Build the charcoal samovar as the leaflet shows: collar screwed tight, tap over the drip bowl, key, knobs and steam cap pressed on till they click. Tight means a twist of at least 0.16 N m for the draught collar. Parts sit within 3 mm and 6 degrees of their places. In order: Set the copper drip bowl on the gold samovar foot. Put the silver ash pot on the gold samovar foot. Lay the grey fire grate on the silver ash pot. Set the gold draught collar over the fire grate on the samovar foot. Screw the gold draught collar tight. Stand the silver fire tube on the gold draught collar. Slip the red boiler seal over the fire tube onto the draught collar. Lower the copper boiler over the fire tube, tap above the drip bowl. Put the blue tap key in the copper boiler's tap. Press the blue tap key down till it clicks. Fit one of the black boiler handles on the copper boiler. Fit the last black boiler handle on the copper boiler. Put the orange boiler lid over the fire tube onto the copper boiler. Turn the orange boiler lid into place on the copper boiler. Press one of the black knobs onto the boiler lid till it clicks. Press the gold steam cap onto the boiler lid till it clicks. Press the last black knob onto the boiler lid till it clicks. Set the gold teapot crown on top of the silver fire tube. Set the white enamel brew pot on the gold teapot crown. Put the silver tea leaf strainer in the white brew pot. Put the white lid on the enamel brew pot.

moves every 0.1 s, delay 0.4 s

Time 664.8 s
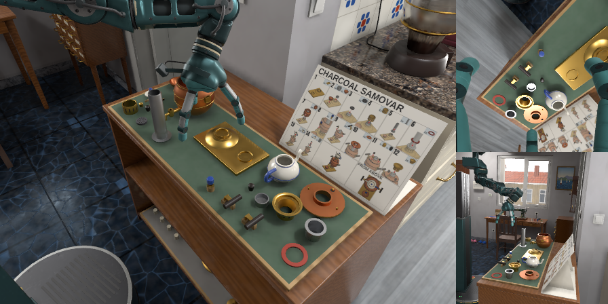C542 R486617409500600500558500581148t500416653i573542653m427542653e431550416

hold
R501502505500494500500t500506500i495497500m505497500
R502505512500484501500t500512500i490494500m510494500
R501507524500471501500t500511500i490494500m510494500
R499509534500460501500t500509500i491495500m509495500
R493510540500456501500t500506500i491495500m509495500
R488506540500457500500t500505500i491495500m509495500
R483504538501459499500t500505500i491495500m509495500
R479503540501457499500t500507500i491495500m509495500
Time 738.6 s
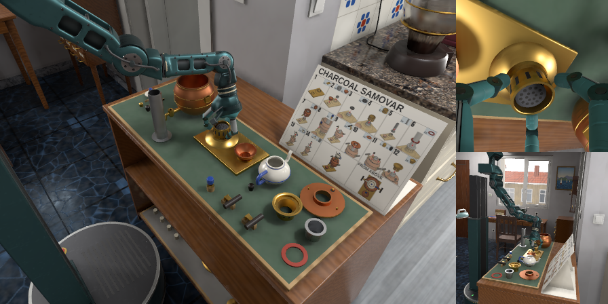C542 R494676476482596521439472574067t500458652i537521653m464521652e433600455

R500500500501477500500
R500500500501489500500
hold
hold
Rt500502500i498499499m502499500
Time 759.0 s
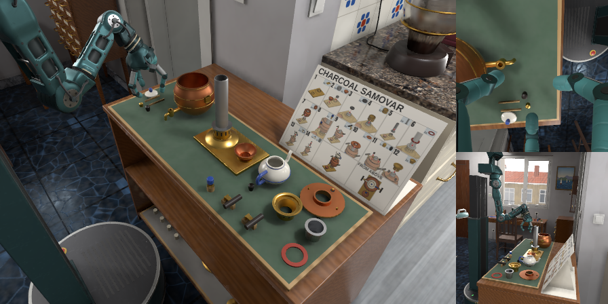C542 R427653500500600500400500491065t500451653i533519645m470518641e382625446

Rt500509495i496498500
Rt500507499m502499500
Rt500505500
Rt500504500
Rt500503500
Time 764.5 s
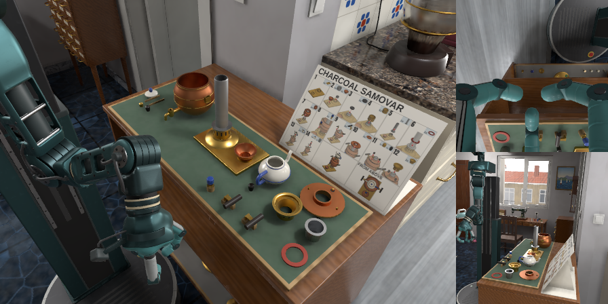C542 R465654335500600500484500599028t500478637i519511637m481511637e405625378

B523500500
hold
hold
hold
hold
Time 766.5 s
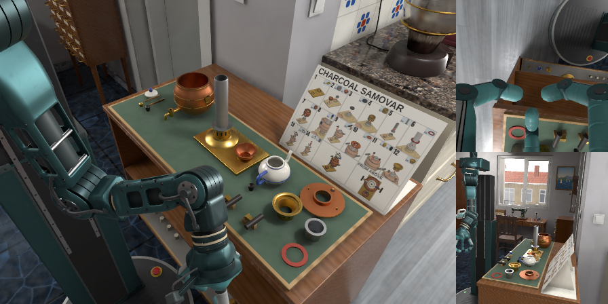C542 R495662326499600500464500593028t500478637i519511637m481511637e427625358

R539522537501481499500
R538522537500482499500
R537522536500482499500
R534519531500484499500
R529515526501487499500
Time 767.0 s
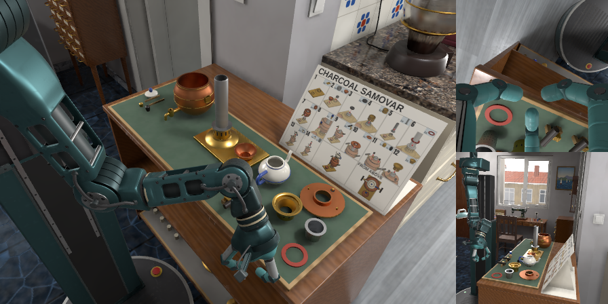C542 R515675346499600500435499576028t500478637i519511637m481511637e437623360

R520511518501490499500
R512507511500494499500
R505503505500497499500
R502500502
hold
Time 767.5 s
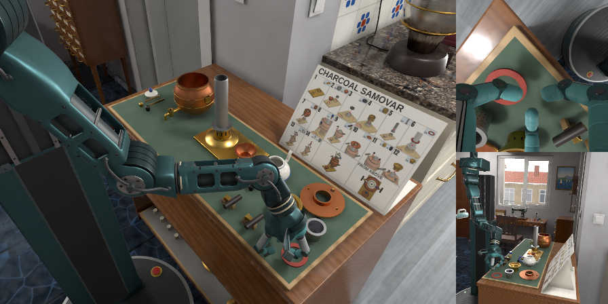C542 R533685363499600500416499554028t500478637i519511637m481511637e452617365

hold
hold
hold
R500500499
hold
hold
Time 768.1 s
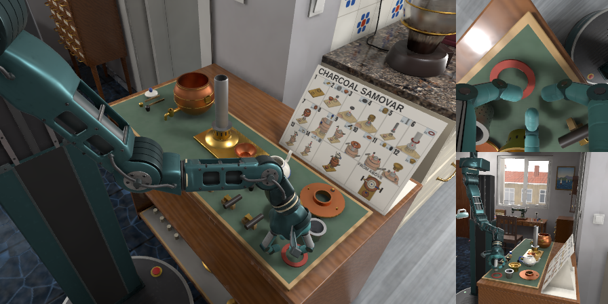C542 R535686365500600500414500551028t500478637i519511637m481511637e455615366

hold
R501509502
R501517504
R500517504
R500511502
hold
R500501500
hold
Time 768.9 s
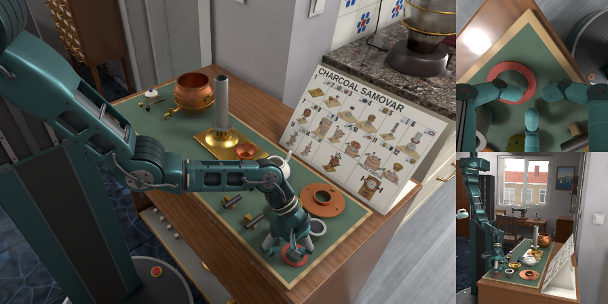C542 R535690365500600500414500551028t500478637i519511637m481511637e457614366

hold
Rt500503500i497499500m503499500
Rt500505500i496497500m504497500
hold
Rt500504500i495497500m505497500
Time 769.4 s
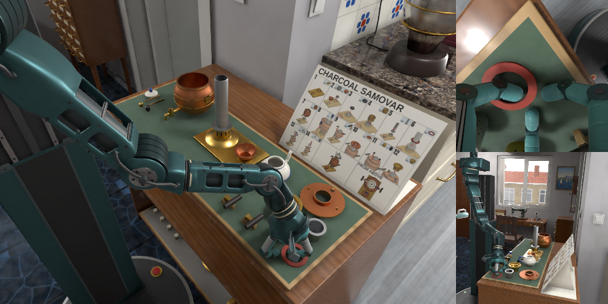C542 R535693366500600500414500551028t500478637i519511637m481511637e458614367

Rt500504500i495497500m505497500
Rt500504500
Rt500505500i495497500m505497500
Rt500501498i498499498m502499498
Rt500502497i496498496m504498496
hold
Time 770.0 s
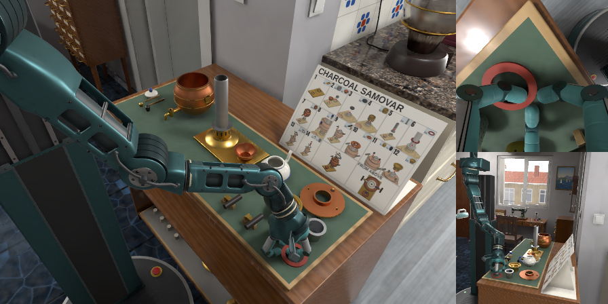C542 R535693366500600500414500551014t500484637i513508637m487508637e458614367

R500499500i497498497m503498497
R500492500t500502499m503499498
R500485500
R500483500
R500486500
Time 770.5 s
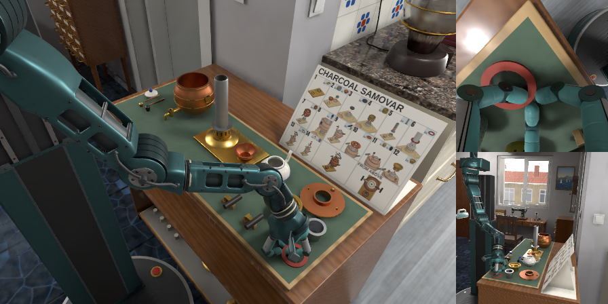C542 R535693366500600500414500551012t500485636i512507637m488507636e458614367

R500492500
hold
Ri500499500m501499500
Rm500499500
R499499501i500499501m500499500
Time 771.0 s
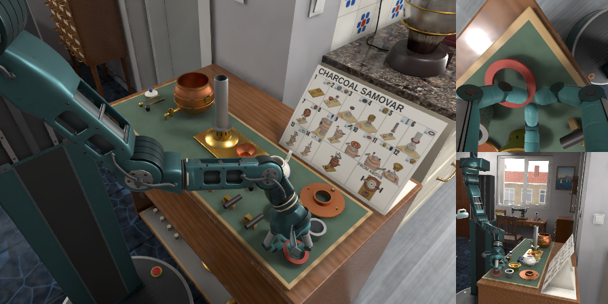C542 R535686366500600500414500551011t500484637i511506636m489506636e456615367

R496495506500500499500i500499501m500499500
R492489514500499498500
R488482525501497496500
R485479535501495494500t500504497i500499499m500499499
R488480543500493493500i500499499m500499499
